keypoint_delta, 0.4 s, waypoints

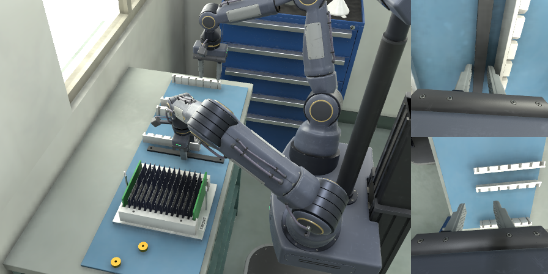R 20 878 1263, 0 100 0, -97 0 23, 50. L -63 1034 1035, 3 99 11, 23 -12 97, 28. Base. Camera 1058, 0 68 73, 100 0 0

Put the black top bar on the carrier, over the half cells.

R501500501500500497500500497 L499501499495502475507496529 B500501500
